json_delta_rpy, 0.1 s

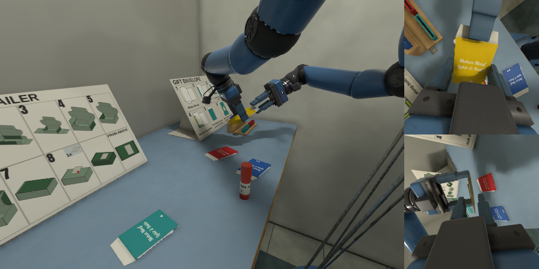R 471 -204 162, 48 70 -53, -29 -44 -85, 26. L 507 -149 134, -29 -43 -85, -83 56 0, 69. Base. Camera 126 468 321, 65 -68 -35, -73 -69 -2

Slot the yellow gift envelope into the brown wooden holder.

{"right": {"position": {"x": 0.0, "y": 0.4, "z": -0.7}}, "left": {"grip": 0.68}}
